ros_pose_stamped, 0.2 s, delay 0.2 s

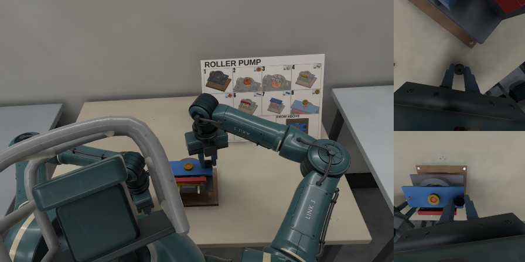R 422 -24 128, -1 0 -100, 49 -87 0, 24. L 293 145 17, 1 1 -100, -79 -62 -1, 23. Base. Camera -113 -195 814, 67 25 -70, 27 -96 -7
right_pose: {position: {x: 0.4217, y: -0.0235, z: 0.1281}, orientation: {x: -0.968, y: -0.252, z: 0.003, w: 0.001}}
right_gripper: {position: 0.0238}
left_pose: {position: {x: 0.2927, y: 0.1448, z: 0.0166}, orientation: {x: -0.899, y: 0.437, z: -0.001, w: 0.005}}
left_gripper: {position: 0.0229}
base: {forward: 0.0000, left: 0.0000, turn_left: 0.000}

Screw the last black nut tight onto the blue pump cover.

right_pose: {position: {x: 0.4217, y: -0.0235, z: 0.1281}, orientation: {x: -0.977, y: 0.212, z: 0.001, w: -0.001}}
right_gripper: {position: 0.0003}
left_pose: {position: {x: 0.2925, y: 0.1446, z: 0.0168}, orientation: {x: -0.899, y: 0.438, z: -0.002, w: 0.004}}
left_gripper: {position: 0.0001}
base: {forward: 0.0000, left: -0.0001, turn_left: 0.000}
